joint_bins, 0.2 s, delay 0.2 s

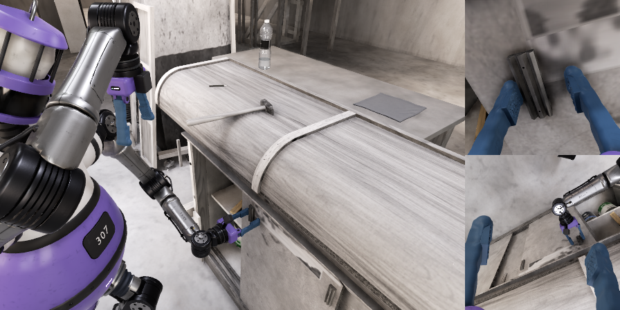R joints 126 -2 -66 78 -56 115 -85, 303 55 778, 0 0 -100, 0 100 0, 100. L joints 16 21 -47 87 -65 -88 -83, 534 308 289, 70 72 0, 72 -70 0, 48. Torso joints 155. Camera 617 -469 1091, -16 81 -56, 98 19 0

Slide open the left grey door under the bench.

128 128 128 128 128 128 128 255 128 128 128 128 128 128 128 118 128
